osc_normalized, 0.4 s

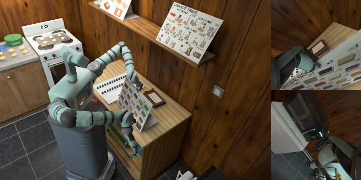R 533 -297 398, -16 -25 -96, 82 -57 1, 55, tips 13 6 105, 18 73 105, 4 74 106. L 377 338 275, -7 -15 -99, -48 -86 17, 0, tips 12 -33 104, 18 -42 105, 5 -44 105. Base. Camera 742 -889 1391, -23 72 -65, 94 33 3

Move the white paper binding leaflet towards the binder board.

[0.000, 0.000, 0.000, 0.000, 0.000, 0.000, -0.36, 0.000, 0.000, 0.000, 0.000, 0.000, 0.000, 0.000, 0.000, 0.000, 0.116, 0.166, -0.089, -0.114, 0.073, -0.005, 0.99, 0.000, 0.000, 0.000, 0.000, 0.000, 0.000, 0.000, 0.000, 0.000, 0.000, 0.000, 0.000]
